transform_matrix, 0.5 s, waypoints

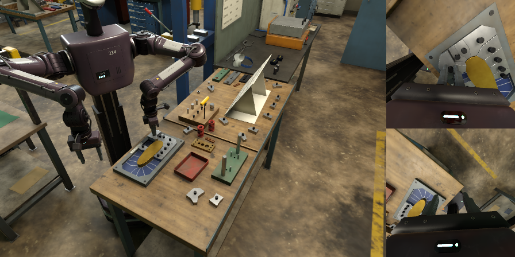R 476 -243 1081, 0 1 -100, -36 -93 -1, 59. L 303 112 924, 0 0 -100, 97 -26 0, 12. Base. Camera 1315 -316 1826, -64 43 -63, 57 82 -2
right matrix: 0.935 -0.356 0.001 0.476 -0.356 -0.935 0.007 -0.243 -0.001 -0.006 -1.000 1.081; gripper: 0.059
left matrix: 0.261 0.965 0.002 0.303 0.965 -0.261 -0.001 0.112 0.000 0.002 -1.000 0.924; gripper: 0.012
base: 0.000 0.000 0.000

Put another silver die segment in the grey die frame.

right matrix: 0.935 -0.356 0.001 0.476 -0.356 -0.935 0.006 -0.243 -0.001 -0.006 -1.000 1.082
left matrix: 0.261 0.965 0.002 0.305 0.965 -0.261 -0.001 0.112 0.000 0.002 -1.000 0.920; gripper: 0.000
